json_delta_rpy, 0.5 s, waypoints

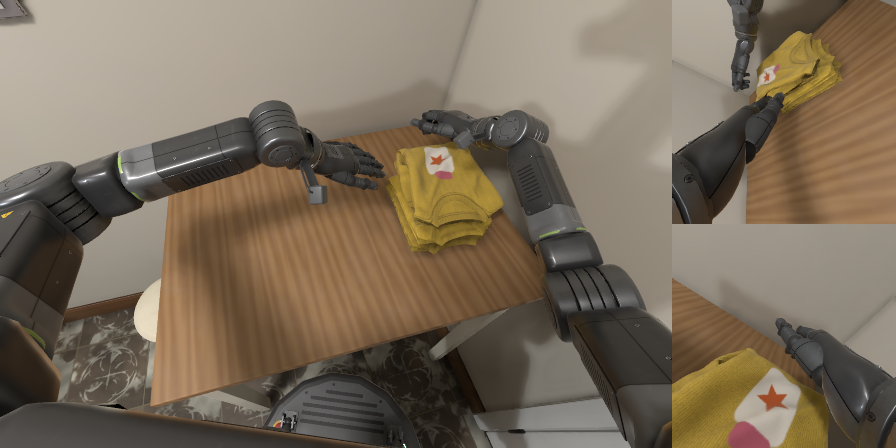R 693 -152 92, 22 30 -93, 84 42 34, 0, tips 64 96 80, 23 80 105, 4 84 111, -13 79 106, -32 68 91. L 499 57 116, 14 9 -99, -55 84 0, 30, tips 55 -104 74, 27 -144 97, 5 -153 102, -18 -145 97, -40 -122 85. Base. Camera 91 9 583, 57 7 -82, 12 -99 -1

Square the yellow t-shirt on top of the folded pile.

{"right": {"position": {"x": 13.2, "y": 3.1, "z": -44.4}, "rotation": {"roll": -0.1, "pitch": -0.3, "yaw": -0.2}, "middle": {"middle_x": 0.0, "middle_y": -0.1, "middle_z": 0.0}, "ring": {"ring_x": -0.1, "ring_y": -0.1, "ring_z": 0.3}, "little": {"little_x": 0.0, "little_y": -0.1, "little_z": 0.0}}, "left": {"position": {"x": -0.1, "y": 0.0, "z": 0.0}, "thumb": {"thumb_x": 0.5, "thumb_y": 0.2, "thumb_z": 0.0}, "index": {"index_x": 0.1, "index_y": 0.0, "index_z": 0.0}, "middle": {"middle_x": 0.1, "middle_y": -0.1, "middle_z": -0.1}, "ring": {"ring_x": -0.2, "ring_y": 0.0, "ring_z": 0.1}}}
